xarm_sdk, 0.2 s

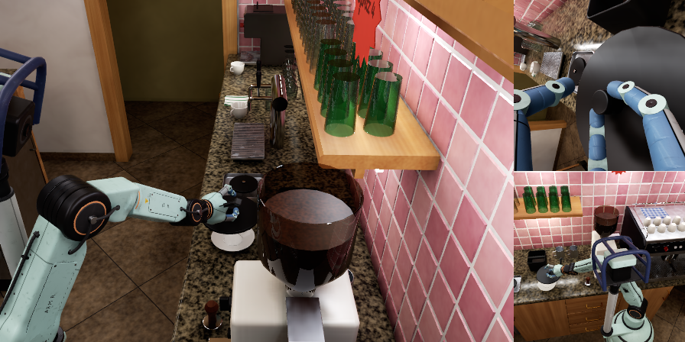R 393 591 181, 41 76 -51, -24 -45 -86, 37, tips 0 -38 146, 19 8 151, -19 8 151. Camera 478 -467 1011, 0 84 -55, 100 1 1
arm.set_servo_cartesian([392.8, 591.4, 180.6, -120.4, -0.1, -28.1])
arm.set_gripper_position(219)
arm.move_thumb(0.0, -37.9, 146.2)
arm.move_index(18.8, 7.6, 151.0)
arm.move_middle(-19.4, 7.7, 151.0)

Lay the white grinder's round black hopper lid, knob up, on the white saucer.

arm.set_servo_cartesian([391.2, 593.2, 174.3, -120.4, -0.1, -27.8])
arm.set_gripper_position(132)
arm.move_thumb(0.0, -38.0, 146.2)
arm.move_index(3.3, 4.4, 145.6)
arm.move_middle(-3.6, 4.4, 145.7)
